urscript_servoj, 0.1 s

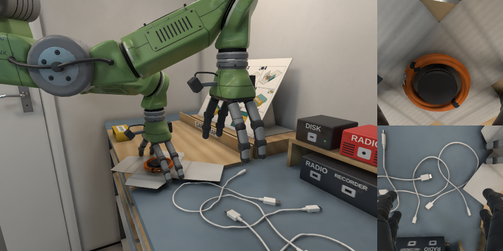R joints 16 -5 74 45 62 -151 -43, 514 -321 147, 0 0 -100, 0 100 0, 126, tips 18 -74 147, 18 74 147, -18 74 147, -18 -74 147. L joints -41 -11 77 22 33 -106 -8, 421 -92 7, 2 0 -100, -13 99 0, 126, tips 18 101 127, 18 -102 128, -18 -103 128, -18 99 131. Torso joints 757. Base. Camera 256 -700 308, 38 88 -27, 91 -40 -3
servoj([0.2736, -0.0833, 1.2829, 0.7905, 1.0902, -2.6353, -0.7524]) # right
rq_move(0) # right
set_thumb([0.018, -0.074, 0.147]) # right
set_index([0.018, 0.074, 0.147]) # right
set_middle([-0.018, 0.074, 0.147]) # right
set_ring([-0.018, -0.074, 0.147]) # right
servoj([-0.7127, -0.1852, 1.3416, 0.3897, 0.5738, -1.8560, -0.1371]) # left
rq_move(0) # left
set_thumb([0.018, 0.101, 0.127]) # left
set_index([0.018, -0.102, 0.128]) # left
set_middle([-0.018, -0.103, 0.128]) # left
set_ring([-0.018, 0.099, 0.131]) # left
set_torso([0.757])
set_base([0.000, 0.000, 0.0000])

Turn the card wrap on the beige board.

servoj([0.2733, -0.0837, 1.2841, 0.7902, 1.0904, -2.6360, -0.7517]) # right
servoj([-0.7102, -0.2301, 1.3795, 0.3837, 0.5687, -1.8374, 0.0340]) # left
set_thumb([0.018, 0.102, 0.127]) # left
set_ring([-0.018, 0.103, 0.127]) # left
set_base([0.000, 0.000, 0.0001])
